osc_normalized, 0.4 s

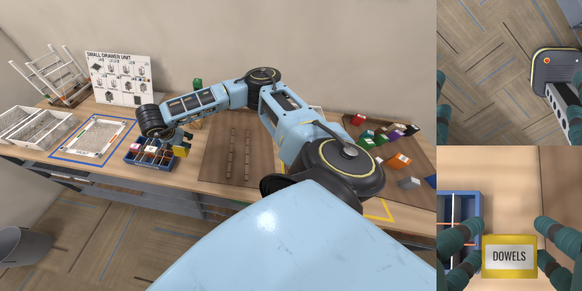R 486 -179 938, 26 -34 -90, -79 -61 0, 44, tips 18 -30 131, 19 30 131, -19 32 131, -19 -32 131. L 378 427 1142, 0 0 -100, 0 -100 0, 112, tips 19 66 131, 19 -66 131, -19 -66 131, -19 66 131. Base. Head -41 53. Camera 110 -48 1399, 45 -40 -80, -66 -75 0

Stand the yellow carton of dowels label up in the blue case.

[0.000, 0.000, 0.000, 0.000, 0.000, 0.000, 0.21, 0.000, 0.000, 0.000, 0.000, 0.000, 0.000, 0.000, 0.000, 0.000, 0.000, 0.000, 0.000, 0.002, 0.001, -0.001, 0.000, 0.000, 0.000, -1.00, 0.000, 0.000, 0.000, 0.000, 0.000, 0.000, 0.000, 0.000, 0.000, 0.000, 0.000, 0.000, 0.115, 0.088, 0.000, 0.000, 0.000]
